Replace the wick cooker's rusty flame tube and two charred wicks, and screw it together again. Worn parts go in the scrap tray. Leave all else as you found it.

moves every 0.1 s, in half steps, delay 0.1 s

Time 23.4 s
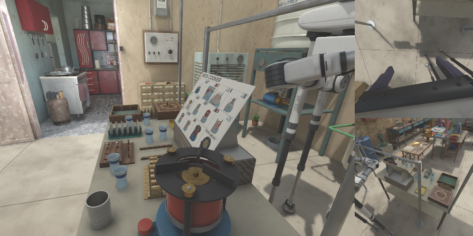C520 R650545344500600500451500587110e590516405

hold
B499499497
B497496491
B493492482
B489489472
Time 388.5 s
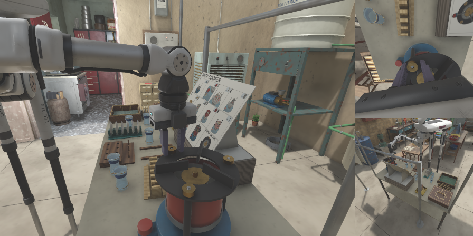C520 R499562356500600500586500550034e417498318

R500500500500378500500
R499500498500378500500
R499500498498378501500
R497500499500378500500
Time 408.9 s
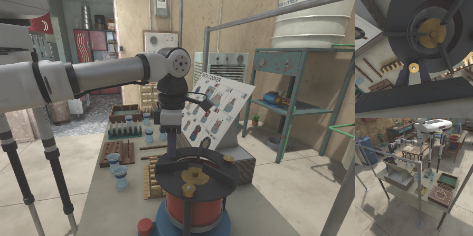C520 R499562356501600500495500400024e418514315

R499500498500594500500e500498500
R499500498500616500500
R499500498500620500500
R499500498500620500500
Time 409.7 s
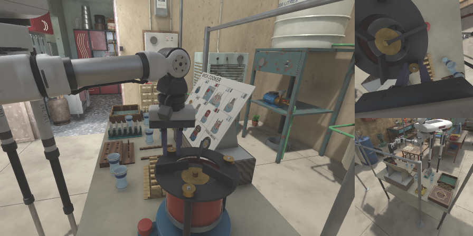C520 R498562355500600500400500502024e418511315

R502500499500620500500
R504500501499620498500e498492501
R504500501499620498500
R504500501499618498500
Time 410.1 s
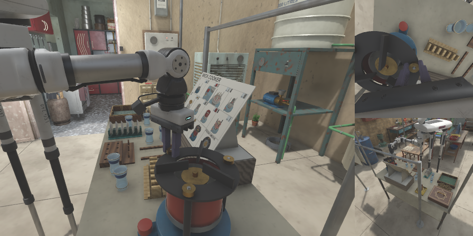C520 R498562355500600500447500585024e417508315

R506502500499618498500
R506502498499620498500
R506502498499620498500
R506502498499620498500
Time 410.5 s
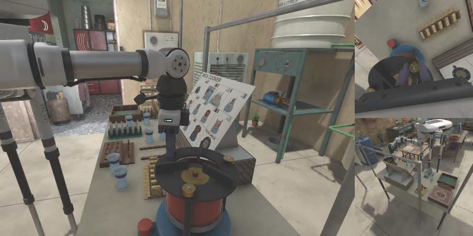C520 R498562356500600500520500598024e417505316

R507502495499612498500
R507502495499572498500
hold
hold
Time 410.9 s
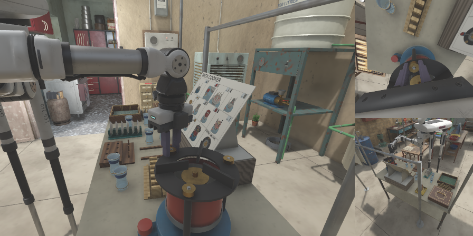C520 R498562356500600500574500567024e417502317

hold
R504502494499542498500
R504502494499576498500
R504502494500558500500
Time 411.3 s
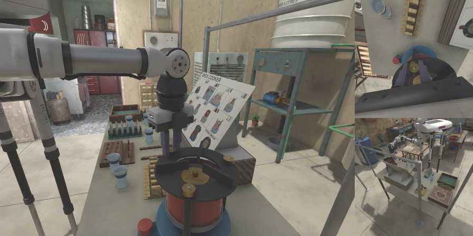C520 R498562356500600500586500552024e416501317

R504502494498524501500
hold
hold
R504502494499504498518
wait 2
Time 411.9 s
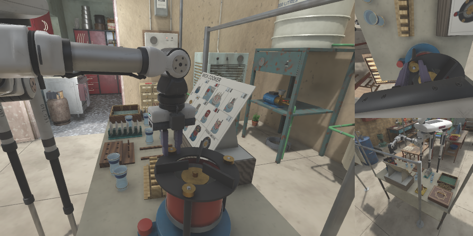C520 R498563356500600500593500537024e416499317

hold
hold
hold
hold
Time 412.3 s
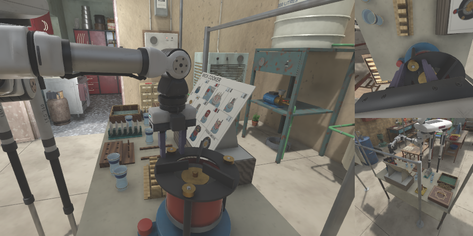C520 R499563355500600500593500536042e416500317

hold
R498480501
R496460501
R490446502
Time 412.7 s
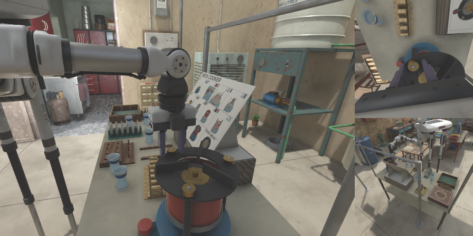C520 R498560355501600500593500536042e416497318

R482444504500500500518
R465436509
R446430515e462472490
R429432522e458496479
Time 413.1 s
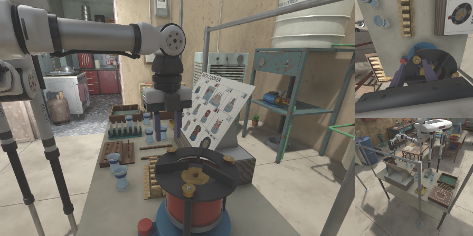C520 R493547357501600500593499536049e410491317

R422440526e456498480
R422450524e452486486
R425454521
R440462516
